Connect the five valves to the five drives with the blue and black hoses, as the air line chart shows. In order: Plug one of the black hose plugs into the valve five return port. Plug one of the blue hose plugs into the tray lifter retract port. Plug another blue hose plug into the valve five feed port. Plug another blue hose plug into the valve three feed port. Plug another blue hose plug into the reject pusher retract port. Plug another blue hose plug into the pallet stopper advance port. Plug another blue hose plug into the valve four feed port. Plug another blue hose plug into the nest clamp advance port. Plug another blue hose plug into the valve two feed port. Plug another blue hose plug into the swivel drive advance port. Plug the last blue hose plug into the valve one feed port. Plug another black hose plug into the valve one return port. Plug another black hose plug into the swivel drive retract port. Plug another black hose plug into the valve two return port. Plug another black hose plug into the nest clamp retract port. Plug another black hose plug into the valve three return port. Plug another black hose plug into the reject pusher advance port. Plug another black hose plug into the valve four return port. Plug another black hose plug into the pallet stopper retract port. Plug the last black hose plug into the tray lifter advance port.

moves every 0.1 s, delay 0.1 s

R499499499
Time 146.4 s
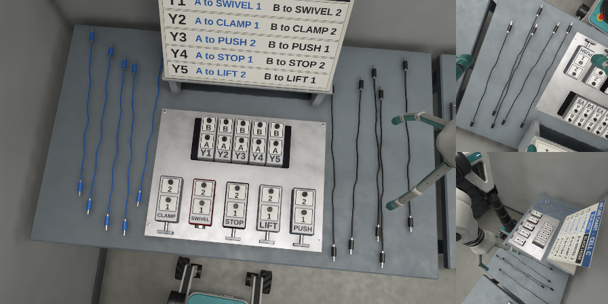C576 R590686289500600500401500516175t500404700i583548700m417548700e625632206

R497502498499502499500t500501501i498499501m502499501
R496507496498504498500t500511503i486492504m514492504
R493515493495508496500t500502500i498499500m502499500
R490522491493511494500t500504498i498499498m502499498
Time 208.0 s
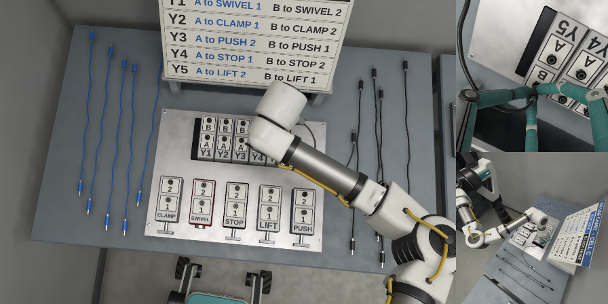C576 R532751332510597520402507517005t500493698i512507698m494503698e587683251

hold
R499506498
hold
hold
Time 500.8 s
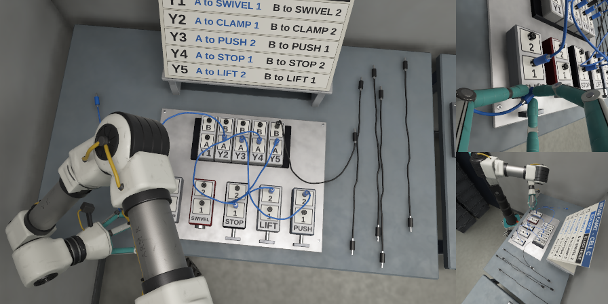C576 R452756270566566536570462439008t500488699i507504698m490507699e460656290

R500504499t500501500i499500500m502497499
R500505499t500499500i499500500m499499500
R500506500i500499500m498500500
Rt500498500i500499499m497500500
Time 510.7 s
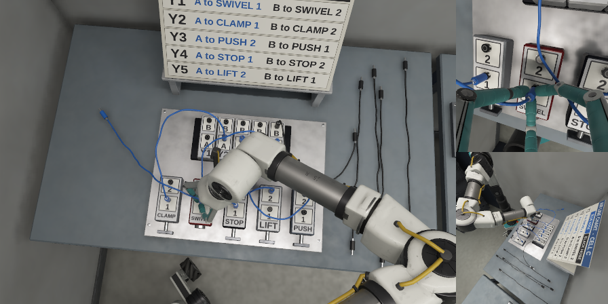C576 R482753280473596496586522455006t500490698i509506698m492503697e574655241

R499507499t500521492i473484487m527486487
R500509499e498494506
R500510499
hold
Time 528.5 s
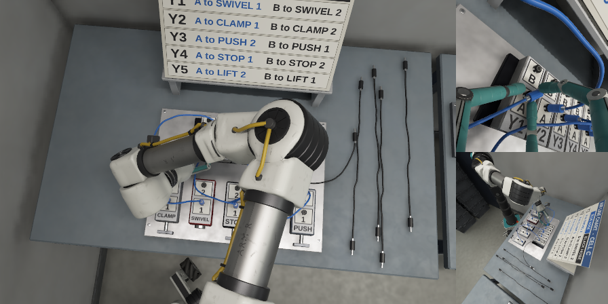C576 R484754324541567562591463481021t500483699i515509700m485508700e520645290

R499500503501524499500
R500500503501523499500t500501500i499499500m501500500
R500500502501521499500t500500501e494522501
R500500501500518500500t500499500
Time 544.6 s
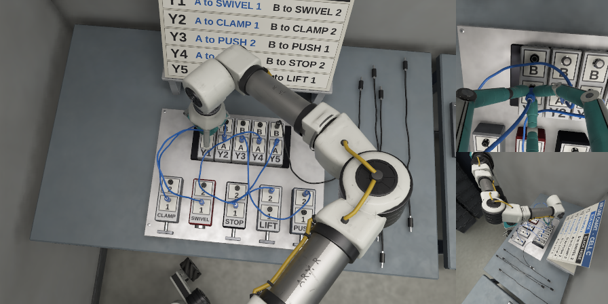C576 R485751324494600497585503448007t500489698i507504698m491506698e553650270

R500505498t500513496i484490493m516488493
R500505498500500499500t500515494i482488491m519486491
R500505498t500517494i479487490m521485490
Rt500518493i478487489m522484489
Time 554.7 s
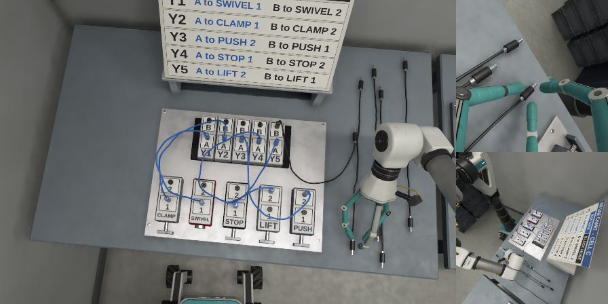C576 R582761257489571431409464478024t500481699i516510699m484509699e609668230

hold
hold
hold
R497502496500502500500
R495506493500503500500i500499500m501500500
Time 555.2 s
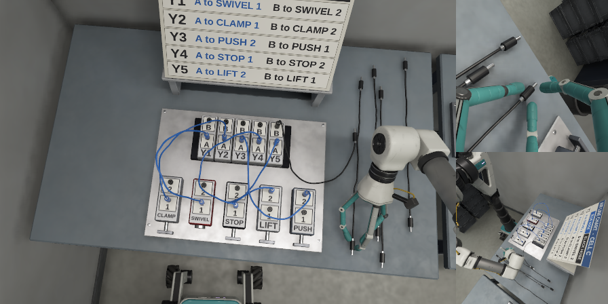C576 R581763256488571430409465479024t500481699i516510699m484509699e609669230

R495508492500504500500t500504499i494496498m506497498
R496508493t500501500i499499500m501499500
R497507496t500502499i497498499m503498499
R498506498t500500501i500500501m499500501
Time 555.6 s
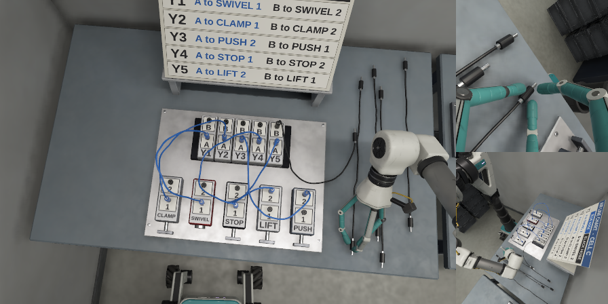C576 R580766254486571431408465483018t500484699i513507698m487508698e609670229

R499504500t500501500i499499500m501499500
R499503500t500503500i495497499m505497499
Rt500503499i494497498m506496498
Rt500502500
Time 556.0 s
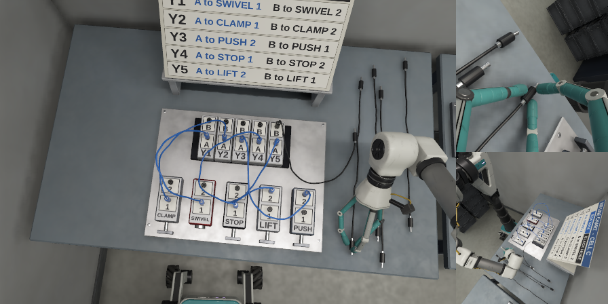C576 R580767254486571431408465483013t500487698i511506698m489507699e609671229

Ri497499499
Ri498499500m504495499
hold
Rt500501500
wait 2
R499499499e500498502
R499497499
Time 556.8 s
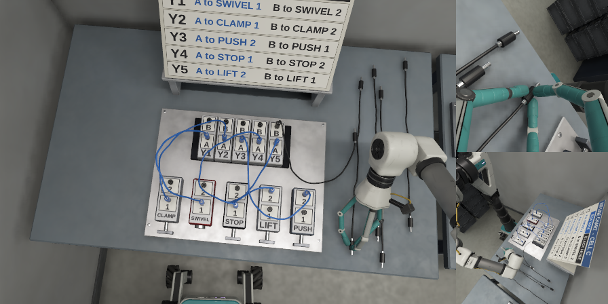C576 R580767254486571431408465483008t500488698i507504697m490507699e609671229

R499493499
R499489500
R498485504500502500500t500501500i501501500m501497499
R496483511500504500500
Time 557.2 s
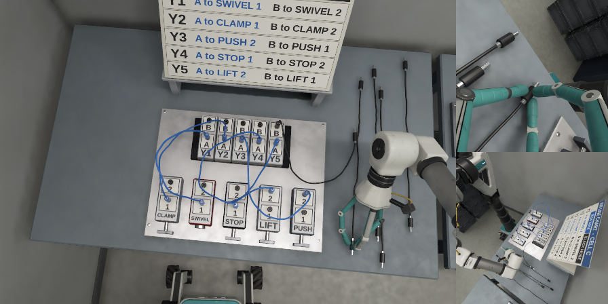C576 R580766254486571431408465483008t500487698i506504697m490506699e609670229

R494479519500506500500
R493475526500508500500t500503499i499499500m503497499
R491475532500510500500
R489478535499512501500
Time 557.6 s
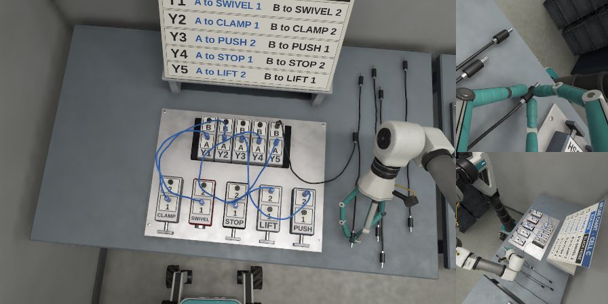C576 R578760260481571432407464489009t500487699i507504697m489506699e609668231

R486484538498513501500
R484488538498515501500
R482490538498516501500
R481491536498516501500
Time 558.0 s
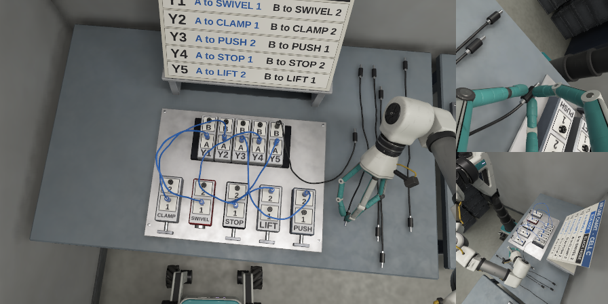C576 R573753273470569434407463503009t500487698i506504698m489506699e603669238

R479493533498516501500
R476496527498515501500
R473500519499513501500
R471503511499510501500
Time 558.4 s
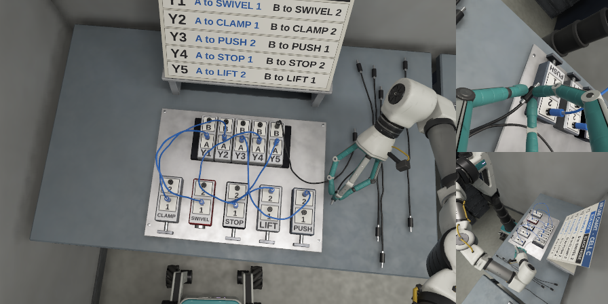C576 R566751286457567439410463522009t500487698i506504698m489506699e595672245

R475505505499507500500
R481506502499505500500
R488503500500504500500
hold
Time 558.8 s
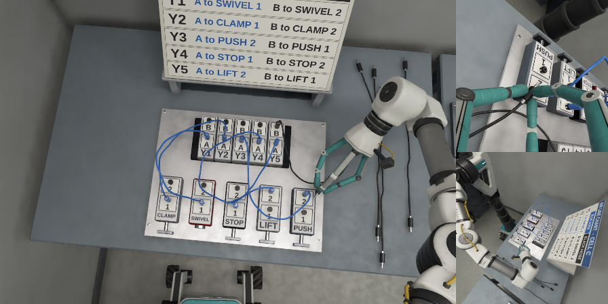C576 R557753289451566442413463531009t500487698i506504698m489506699e593675246

R497499498
hold
R499499499
hold
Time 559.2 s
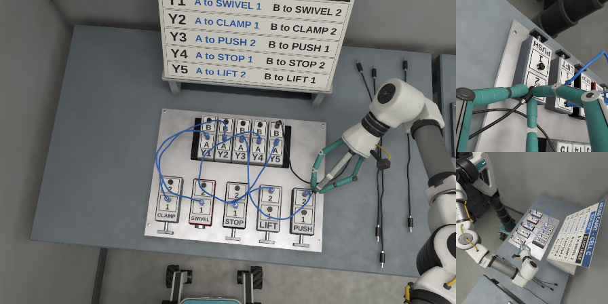C576 R556754289450566444413462533009t500487698i506504698m489506699e594675245

R499500498
R499504498
R499507498
R499508498500499500500
R499506498
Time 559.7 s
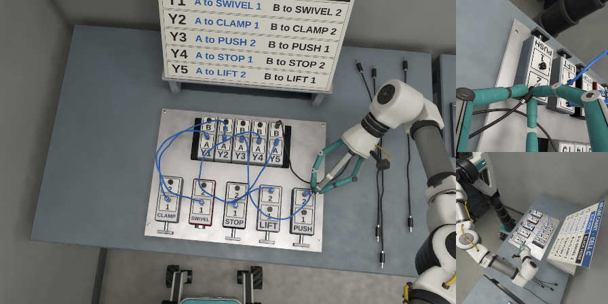C576 R556755289450566444413462533009t500487698i506504698m489506699e593676245

R499504498
R499504498t500501500m501498500
R498505497t500499500m499499500
R498506496i500500499m498500500
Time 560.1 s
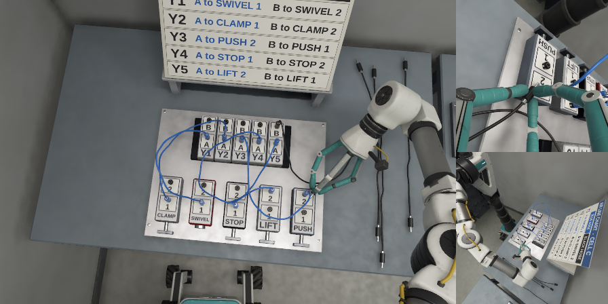C576 R556757289450565443413462532009t500487698i507504698m490507699e592677246

Rt500498500i500500499m498500500
Ri498499500
Rt500501500
Rt500501500i496497500
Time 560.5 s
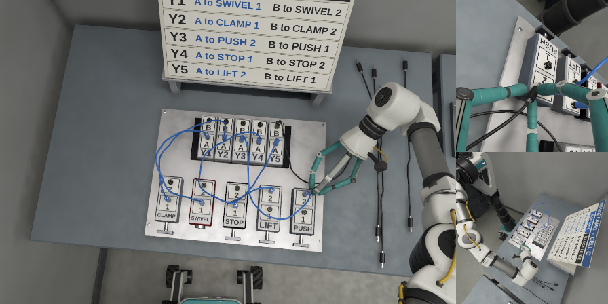C576 R556758289450565443413462532015t500485698i512507698m488507699e591678246

Ri495496499
Ri494496499
Ri493496499m499500500
Ri493495499
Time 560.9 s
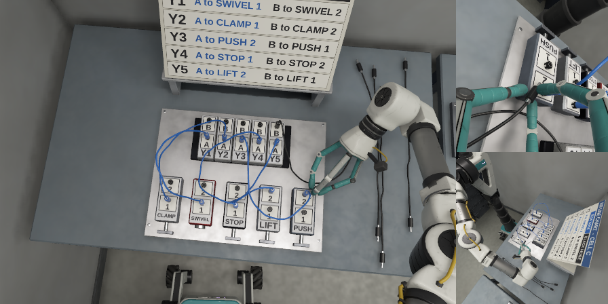C576 R556758289450565443413462532015t500486698i512507698m488507699e591678246

Ri493495499
Ri493495499
Rt500502501i501500501m503499500
Rt500501500i497498500m504498499
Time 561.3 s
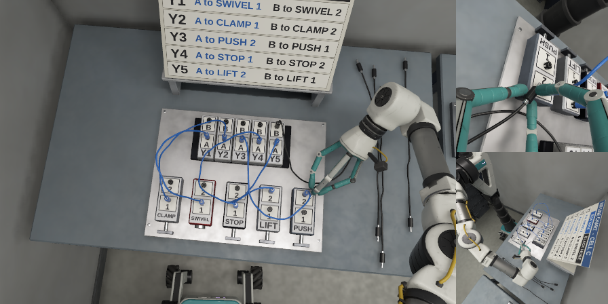C576 R556758289450565443413462532014t500486698i510506698m487507699e591678246

Rt500504498i493496498m508496497
hold
Rt500503499
R498501497
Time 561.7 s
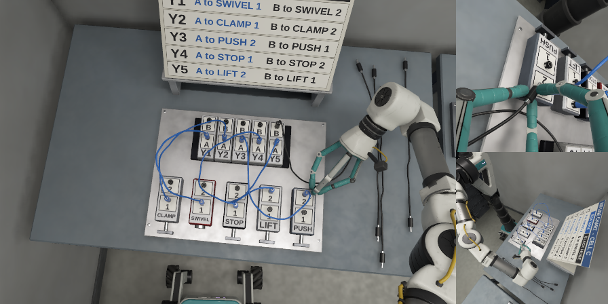C576 R556758289450565443413462532012t500488698i511507698m489506698e591678246

R498500497
R498499497
R498497497
R498493497
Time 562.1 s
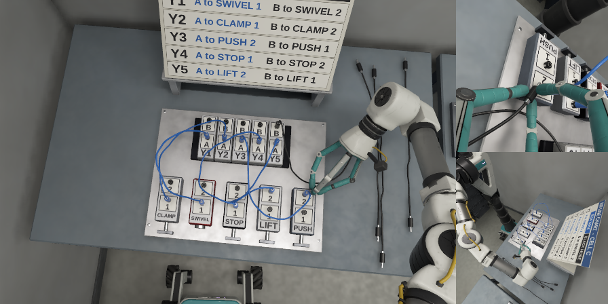C576 R555758289450565443413462532012t500488698i511507698m489506698e592678246

R498490497i493495498m508498498
R499491497t500504499
Rt500505499i494495498m510497497
Rt500508498i492494497m509493497
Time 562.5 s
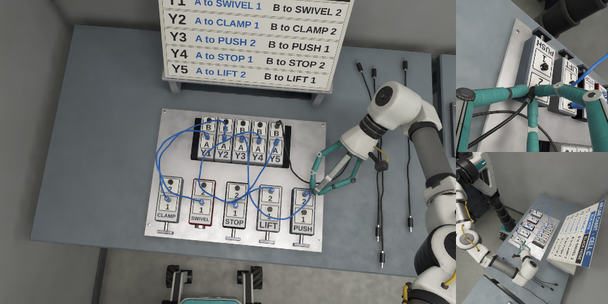C576 R555756289450566443413462532009t500488698i508505698m492506698e593677245

Rt500510497i490493496m509492496
Rm509491496
hold
R499496500502500499500
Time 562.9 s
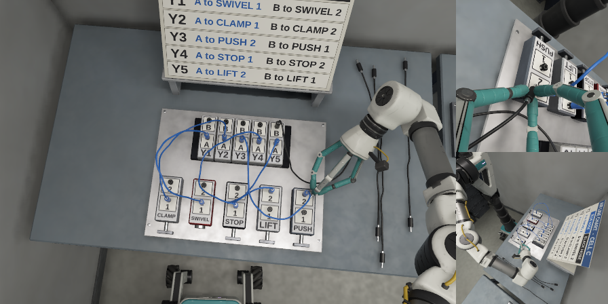C576 R555756289450566443413462532007t500489698i508505698m492505698e593676245

R500493501505500497500i491493496
R502488503509500493500
R502484505513500490500
R502480507515500489500m509491496
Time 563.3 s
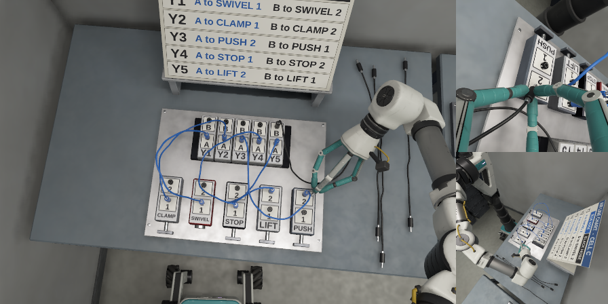C576 R556754290454571448411464530007t500488698i508505698m492505698e596674243

R501479509515500488500
R498478513515501488500
R493477517515501488500
R488476520516500488500i492492496m509490495e506476498
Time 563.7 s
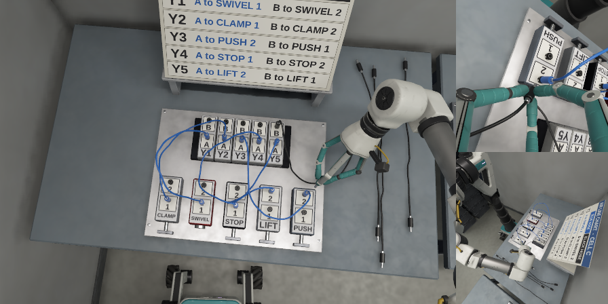C576 R557748295465585462407472524007t500488698i507505698m491505698e604665238

R485475522516500488500
R484475523516500488500
R484475523515500488500
R484475523515500488500
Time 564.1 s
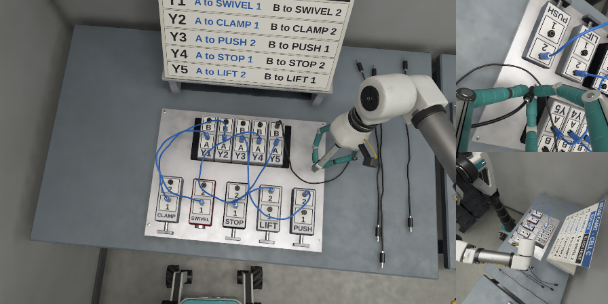C576 R554741304477595479404482520007t500488698i507504698m491504698e605657238

R483475523516500488500t500511496i493492497m508491496
R483476523516500488500
R483475524516500488500
R480477524515500488500
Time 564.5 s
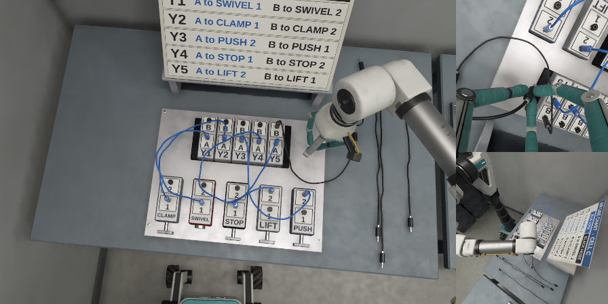C576 R549734313491600497402492518007t500488698i507504698m491504698e604651240

R475480524514500489500
R468485522512500490500
R461489521511500492500
R456492519510500493500
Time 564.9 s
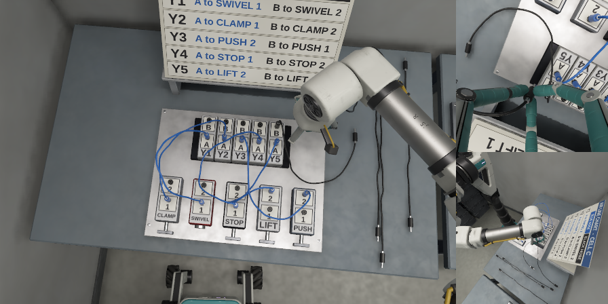C576 R542728323504599512402502517007t500488698i507504698m491504698e599646246

R454494518509500493500t500512496i494492497m508490496e468492526
R454495517509500493500
R454496517508500493500
R453497516507500494500
